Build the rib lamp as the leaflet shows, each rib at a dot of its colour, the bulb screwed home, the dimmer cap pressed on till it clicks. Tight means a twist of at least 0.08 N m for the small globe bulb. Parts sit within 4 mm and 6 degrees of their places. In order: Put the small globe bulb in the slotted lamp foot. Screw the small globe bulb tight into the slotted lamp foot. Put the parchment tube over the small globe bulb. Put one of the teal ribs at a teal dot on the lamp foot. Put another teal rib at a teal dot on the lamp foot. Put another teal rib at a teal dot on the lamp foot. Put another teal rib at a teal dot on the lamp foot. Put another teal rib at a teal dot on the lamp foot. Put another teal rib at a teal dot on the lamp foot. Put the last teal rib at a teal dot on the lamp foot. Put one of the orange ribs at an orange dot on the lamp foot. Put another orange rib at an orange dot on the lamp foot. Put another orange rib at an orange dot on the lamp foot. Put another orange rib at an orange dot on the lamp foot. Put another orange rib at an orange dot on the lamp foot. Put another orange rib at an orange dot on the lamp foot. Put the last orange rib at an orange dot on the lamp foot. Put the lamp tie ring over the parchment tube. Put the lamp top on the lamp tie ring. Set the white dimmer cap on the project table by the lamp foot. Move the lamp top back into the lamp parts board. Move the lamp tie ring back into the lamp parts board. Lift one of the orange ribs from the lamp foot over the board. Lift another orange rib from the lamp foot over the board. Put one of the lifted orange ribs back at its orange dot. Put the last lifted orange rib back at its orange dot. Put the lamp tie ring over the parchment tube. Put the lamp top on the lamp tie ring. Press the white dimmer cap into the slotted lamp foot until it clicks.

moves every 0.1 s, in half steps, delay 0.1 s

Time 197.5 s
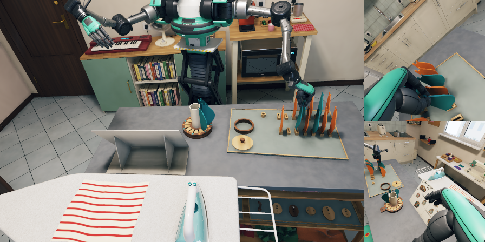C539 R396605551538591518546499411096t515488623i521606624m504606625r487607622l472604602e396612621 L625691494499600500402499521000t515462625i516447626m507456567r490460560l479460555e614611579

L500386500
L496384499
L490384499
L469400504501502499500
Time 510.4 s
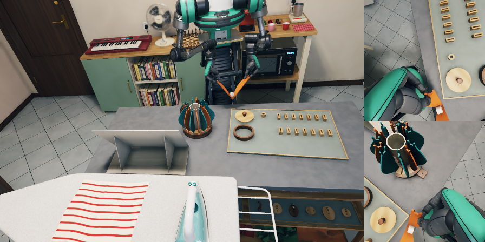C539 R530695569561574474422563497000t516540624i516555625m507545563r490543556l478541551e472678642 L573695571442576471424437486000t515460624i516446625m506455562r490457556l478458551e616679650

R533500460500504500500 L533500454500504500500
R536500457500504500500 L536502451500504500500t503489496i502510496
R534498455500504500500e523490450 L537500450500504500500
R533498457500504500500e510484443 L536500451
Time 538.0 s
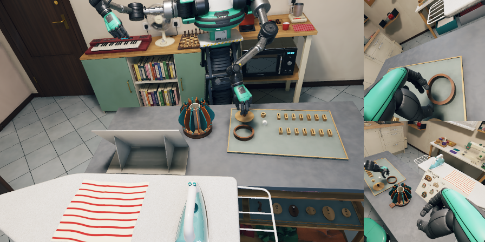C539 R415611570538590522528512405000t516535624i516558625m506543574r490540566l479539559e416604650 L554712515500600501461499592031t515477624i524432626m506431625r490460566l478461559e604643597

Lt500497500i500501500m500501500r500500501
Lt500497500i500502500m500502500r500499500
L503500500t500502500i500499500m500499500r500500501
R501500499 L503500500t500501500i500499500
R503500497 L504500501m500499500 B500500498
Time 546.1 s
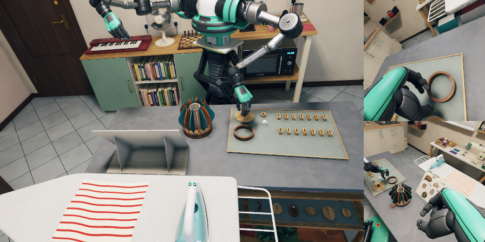C539 R415611570538590522528512405000t516535624i516558625m506543574r490540566l479539559e429596647 L555713516500600500461500592028t515475624i524432625m506432625r490460566l478461559e614615543

L518500484500538500500
L529502478500558500500
L532504475500572503500
L533506474500580503500
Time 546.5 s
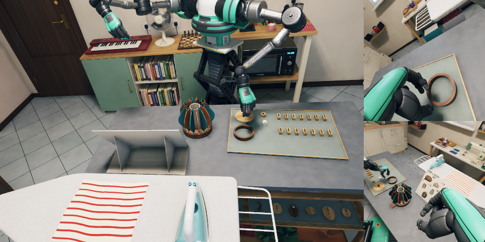C539 R415611570538590522528512405000t516535624i516558625m506543574r490540566l479539559e429596647 L560714511500600500497500600028t515475624i524432625m506432625r490460566l478461559e619606547

L530508474500584503500
L526512475499584501500
L524514481499582501500
L520514488501566501500
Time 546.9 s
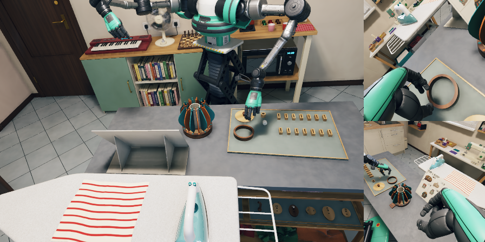C539 R415611570538590522528512405000t516535624i516558625m506543574r490540566l479539559e429596647 L565716506500600499553501585028t515475624i524432625m506432625r490460566l478461559e622599550

L515510490501550501500
L510506490500540500500
L508506491500538500500
L510508493500542500500
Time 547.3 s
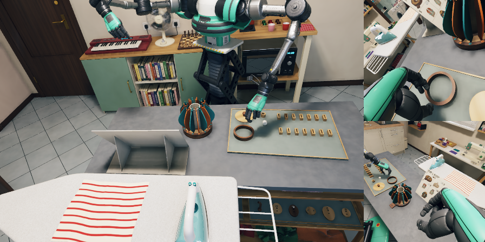C539 R415611570538590522528512405000t516535624i516558625m506543574r490540566l479539559e429596647 L568718504500600500577500563028t515475624i524432625m506432625r490460566l478461559e624603552

L508512491499548501500e516544512
L507512490499550501500
L505514491500556503500
L507520493501568501500
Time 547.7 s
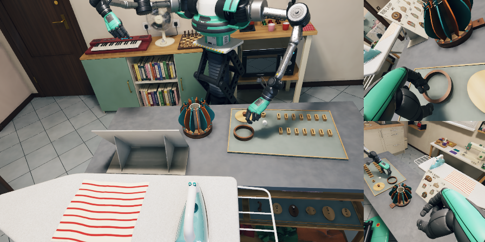C539 R416611570538590522528512405000t516535624i516558625m506543574r490540566l479539559e429596647 L569720503500600500593500537028t515475624i524432625m506432625r490460566l478461559e626609554

L506522494500572500500
L503520497500562500500
L501516499500542500500
L501508501500520500500
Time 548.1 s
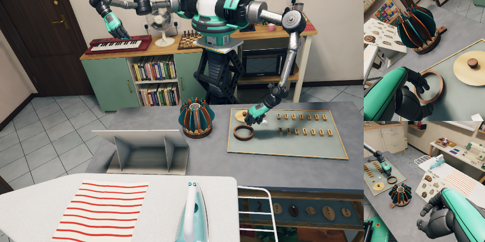C539 R415611570538590522528512405000t516535624i516558625m506543574r490540566l479539559e429596647 L570725502500600500599500490028t515475624i524432625m506432625r490460566l478461559e617614545

L500502500
hold
L500500500500500500500
hold
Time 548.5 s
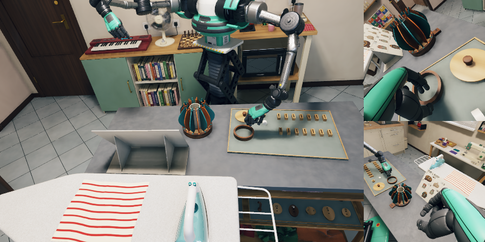C539 R415611570538590522528512405000t516535624i516558625m506543574r490540566l479539559e429596647 L570725502500600500599500487028t515475624i524432625m506432625r490460566l478461559e616614544

hold
L496520490
L491542483
L491556486
L496556493e460536481
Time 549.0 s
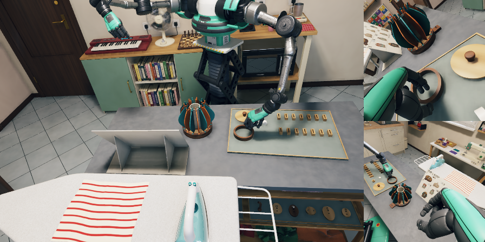C539 R415611570538590522528512405000t516535624i516558625m506543574r490540566l479539559e429596647 L569733500500600501599500487028t515475624i524432625m506432625r490460566l478461559e608617539

L499536499
hold
hold
Lt500498500i500503500m500502500
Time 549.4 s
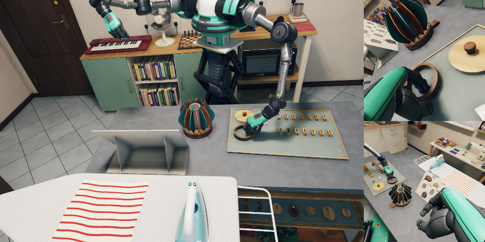C539 R415611570538590522528512405000t516535624i516558625m506543574r490540566l479539559e429596647 L569737500500600500599500487028t515475624i524432625m506432625r490460566l478461559e606621538

Lt500496500i500505500m500504500
Li500505500m500504500
Lt500497500i500505500m500504500
Lt500497500i500505500m500504500
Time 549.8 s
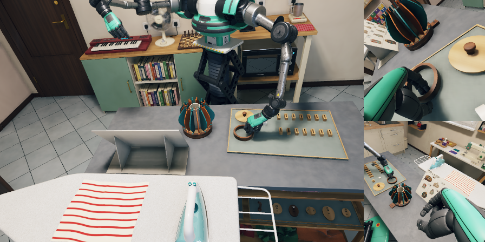C539 R415611570538590522528512405000t516535624i516558625m506543574r490540566l479539559e429596647 L569737500500600500599500487019t515471624i524438626m506436625r490460566l478461559e606621538

Lt500497500i500505500m500504500
Lt500497500i500506500m500504500
Lt500497500i500506499m500504500
Lt500497500i500506499m500505500
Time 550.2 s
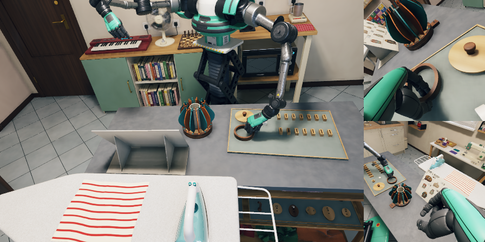C539 R415611570538590522528512405000t516535624i516558625m506543574r490540566l479539559e429596647 L569737500500600500599500487011t515468624i524443626m506440625r490460566l478461559e606621538

Lt500496500i500504500m500505500
Lt500501500i499500500m500505500
Li499500500m500505500
Lt500496499i499504499m500501500
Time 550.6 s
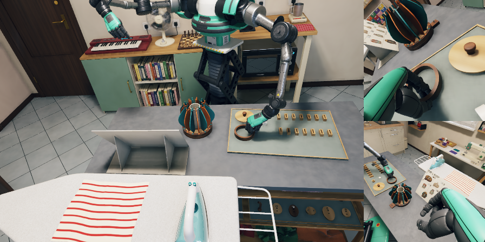C539 R415611570538590522528512405000t516535624i516558625m506543574r490540566l479539559e429596647 L569737500500600500599500487008t515469624i524445626m506446626r490460566l478461559e606621538

Lt501488497i499507498m500502498r500500498l501500499
Lt501485496i499508497m499503497r500500497l501500497
L500496500
L500474500t501487496m499505497r500500497
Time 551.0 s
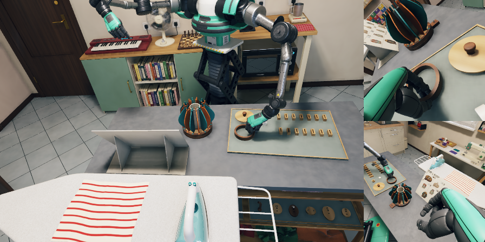C539 R415611570538590522528512405000t516535624i516558625m506543574r490540566l479539559e429596647 L569737500500600500599500487005t515466624i524447625m506446625r490460564l479460557e606621538

L500448500t502486496r500500497l500500498
L500418500500506500500t502487496l500500498
L496398502500514503500i498508497r500500497l500499498
L485392505502520504500t502486496m500507497r500500497l501499498
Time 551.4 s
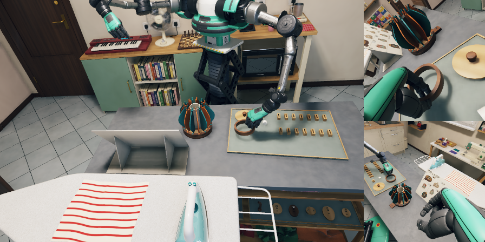C539 R415611570538590522528512405000t516535624i516558625m506543574r490540566l479539559e429596647 L569725499500600500599500484005t514466624i524447626m506445625r490460561l479460555e612615541

L466396509502524504500t503485495i497509497l500499498
L440410517504524504500t503483494i497510496m500508496r500499497l500499498
L417424523504524504500l500499498
L406434526504522504500
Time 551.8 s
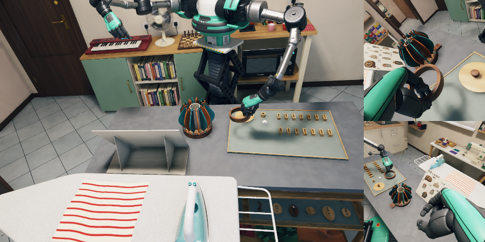C539 R415611570538590522528512405000t516535624i516558625m506543574r490540566l479539559e429596647 L557703503496600501594504467004t515465624i524447626m507446625r490459557l478459552e620610547

L405440528502522504500r500499499
L402446531502522504500
L399452531502520504500
L395462530503518503500r499499499
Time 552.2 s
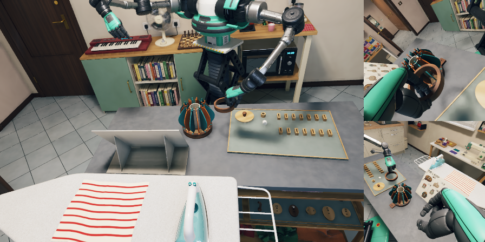C539 R415611570538590522528512405000t516535624i516558625m506543574r490540566l479539559e429596647 L537692509494600503588507453004t515465624i524447626m507446625r490458557l479458551e615611543

L392470530503518503500
L390480531502516504500
L392488532502514504500
L406496529503512503500
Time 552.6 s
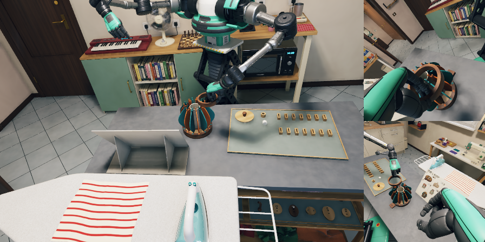C539 R415611570538590522528512405000t516535624i516558625m506543574r490540566l479539559e429596647 L514688515493600505582509443004t515465624i524447626m507446625r490458556l478458551e602613535

L426498523501510501500
L458498512
L485498505
L500498500500500503500t504484495r500499500
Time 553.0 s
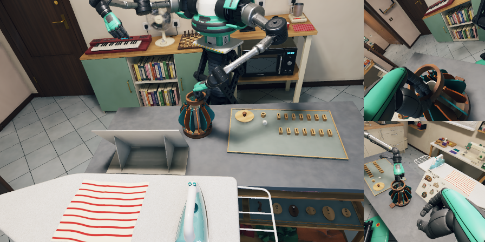C539 R415611570538590522528512405000t516535624i516558625m506543574r490540566l479539559e429596647 L503688518493600506579510440004t515465624i524447626m507446625r490458556l478458551e595615532

hold
hold
L494504497
L489510495501500501500
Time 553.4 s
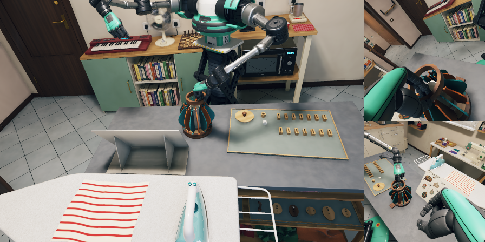C539 R415611570538590522528512405000t516535624i516558625m506543574r490540566l479539559e429596647 L504687518492599507579511440004t515465624i524447626m507446625r490457556l478458551e595615532

L487514493
L491516495
hold
L500504500
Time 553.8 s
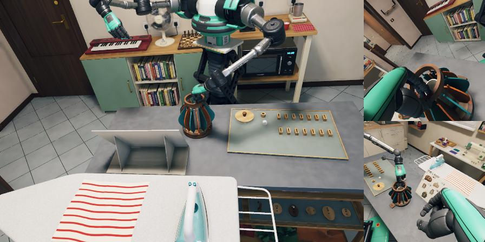C539 R415611570538590522528512405000t516535624i516558625m506543574r490540566l479539559e429596647 L501691516491599507579512440004t515465624i524447626m507446625r490457556l478458551e592616531

hold
hold
hold
L499506501501500499500
L499512501
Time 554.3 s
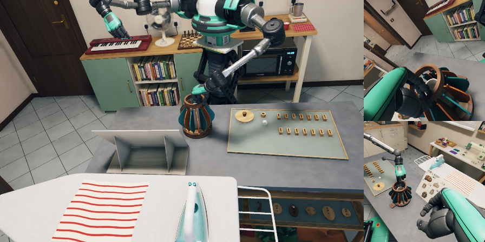C539 R415611570538590522528512405000t516535624i516558625m506543574r490540566l479539559e429596647 L501691517491599507579511440004t515465624i524447626m507446625r490457556l478458551e591616531

L499518501500500497500
L500516500
L500510500
hold
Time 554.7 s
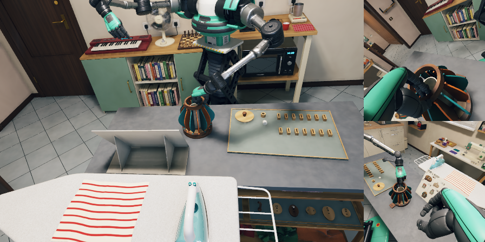C539 R415611570538590522528512405000t516535624i516558625m506543574r490540566l479539559e429596647 L501694517493599507579510440004t515465624i524447626m507446625r490457556l478458551e590617530

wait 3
Lt503487496i498508497m499506497
Lt501496499i499503499m500502499
Lt500501500i500499500m500499500
Lt500501500i500499500
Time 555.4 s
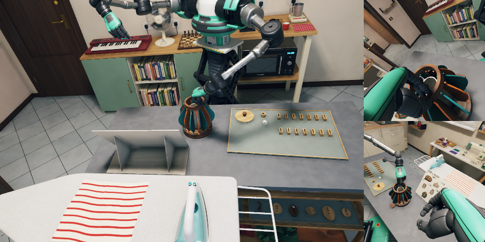C539 R415611570538590522528512405000t516535624i516558625m506543574r490540566l479539559e429596647 L501694517493599507579510440005t515466624i524446626m507445625r490457556l478458551e590617530

Lt500502500i500498500m500498500
Lt500502500i500498500m500498500
Lt500504500i500496500m500496500
Lt500502500i500495500m500495500r500501502l500501501
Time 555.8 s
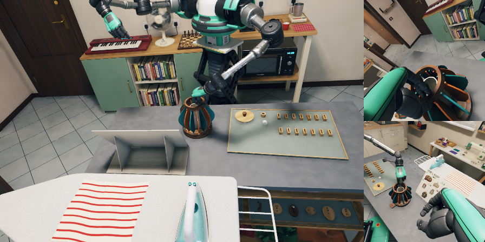C539 R415611570538590522528512405000t516535624i516558625m506543574r490540566l479539559e429596647 L501694517493599507579510440010t515469624i524444626m507443625r490457556l478458551e590617530

Lt500499500i500494500
Lr500502506l500502505
Li500498500m499499500r500501504l500501503
hold
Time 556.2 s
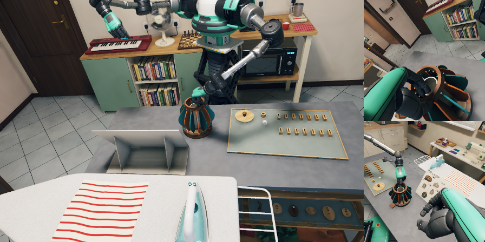C539 R415611570538590522528512405000t516535624i516558625m506543574r490540566l479539559e429596647 L501694517493599507579510440016t515469624i524438626m507439625r490459559l478460553e590617530

Lr500500502l501501503
Lr500500502
Lr500500502
L500496500r500500502l500500502
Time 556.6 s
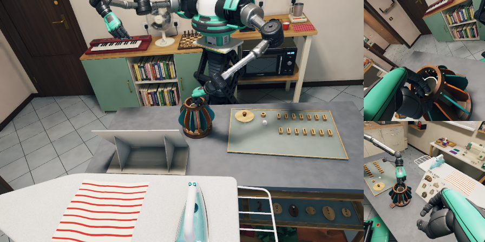C539 R415611570538590522528512405000t516535624i516558625m506543574r490540566l479539559e429596647 L501694517493599507579510440015t515468624i524438626m506438625r490459563l479461558e590617530

L500480500r500500502
L504460501500502500500t500502500i500498499m500497500
L531454511500510500500t500503500i500497499m500496500
L563462521500522500500t500502500i500498500m500498500r500501501
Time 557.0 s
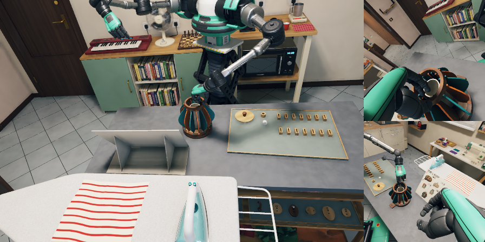C539 R415611570538590522528512405000t516535624i516558625m506543574r490540566l479539559e429596647 L503688517493599508577510438019t515470624i524437625m506436625r490459565l478461559e593615531

L591478529499532499500t500507500i500493500m500494500
L606492534499538499500t500503500i500497500m500498500
L611508537500544497500t500508500i500493500m500493500
L610518535500552497500t500507500i500493500m500493500
